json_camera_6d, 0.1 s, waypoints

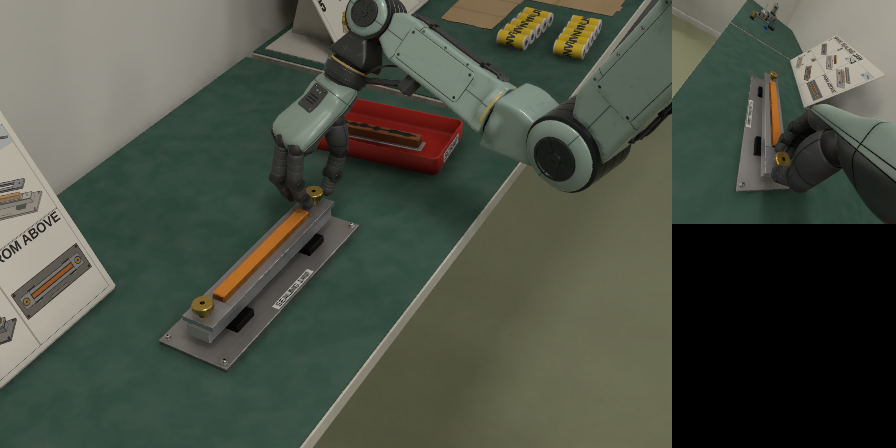R -30 -50 1401, 3 79 61, -85 35 -40, 21, tips 19 38 149, 31 77 150, 9 78 150, -14 52 67. Camera 1737, -4 -79 -61
{"arm": {"position": [-0.030, -0.050, 1.401], "rotation": [0.530, 0.502, -0.683, -0.847, 0.347, -0.402], "gripper": 0.021, "thumb": [0.019, 0.038, 0.149], "index": [0.031, 0.077, 0.150], "middle": [0.009, 0.078, 0.150], "ring": [-0.014, 0.052, 0.067]}}

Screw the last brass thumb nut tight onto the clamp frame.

{"arm": {"position": [-0.029, -0.050, 1.402], "rotation": [0.442, 0.534, -0.721, -0.896, 0.294, -0.331], "gripper": 0.005, "thumb": [0.019, 0.045, 0.147], "index": [0.030, 0.075, 0.149], "middle": [0.008, 0.072, 0.148], "ring": [-0.013, 0.052, 0.067]}}
